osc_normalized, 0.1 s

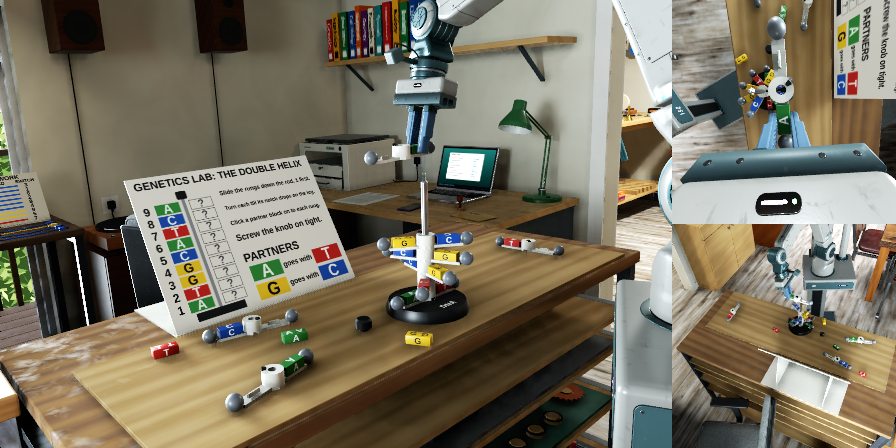R 509 -222 296, 11 23 -97, 91 -40 1, 17. Camera 182 803 401, 43 -88 -22, -90 -43 -6

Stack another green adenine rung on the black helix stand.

[-0.043, 0.020, -0.007, 0.000, 0.000, 0.000, 1.00]
